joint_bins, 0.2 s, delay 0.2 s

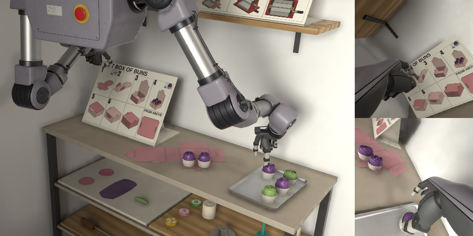R joints -2 32 82 61 -55 -51, 429 -432 75, 0 -1 -100, 82 57 0, 44, tips 15 6 124, 24 87 125, 5 44 74, -11 40 66, -27 38 59. L joints -15 -2 135 -1 -67 -2, 417 263 288, 27 0 -96, -96 0 -27, 0, tips 33 -78 95, 26 -110 122, 5 -40 63, -11 -38 58, -27 -36 55. Torso joints 680. Base. Camera -981 -759 764, 84 40 -36, 44 -89 4

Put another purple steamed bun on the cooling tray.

120 106 149 98 120 142 118 128 128 128 128 128 128 128 128 128 128 128 128 128 128 128 128 128 128 128 128 128 0 128 128 128 128 128 128 128 128 128 128 128 128 128 128 128 128 128 128 128
